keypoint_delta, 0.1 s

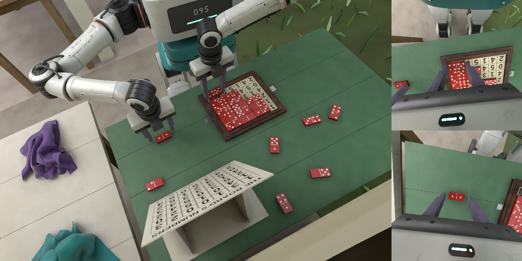R -207 754 405, -6 99 12, 89 0 45, 69. L -22 750 556, 0 100 0, 90 0 44, 54. Base. Camera 1574, -10 88 47, 99 12 0

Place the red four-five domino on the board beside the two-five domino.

R500511500500501499500501501 L500505498491501496508501506 B500500500
